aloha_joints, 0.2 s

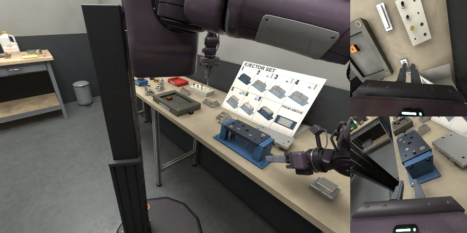R joints 78 41 -130 73 -28 58 -144, 408 -165 67, -39 72 -57, 92 28 -28, 26. L joints 95 89 -111 100 -73 -3 12, 371 489 162, 1 0 -100, 100 4 1, 11. Torso joints 915. Base. Camera -7 -592 510, 13 86 -49, 99 -15 1
[1.649, 1.554, -1.945, 1.743, -1.270, -0.052, 0.218, 0.10, 1.358, 0.710, -2.270, 1.268, -0.492, 1.008, -2.514, 0.23, 0.915, 0.000, 0.000, 0.000]

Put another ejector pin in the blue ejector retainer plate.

[1.627, 1.520, -1.930, 1.844, -1.272, -0.073, 0.244, 0.00, 1.357, 0.709, -2.270, 1.267, -0.491, 1.008, -2.514, 0.23, 0.915, 0.000, 0.000, 0.000]
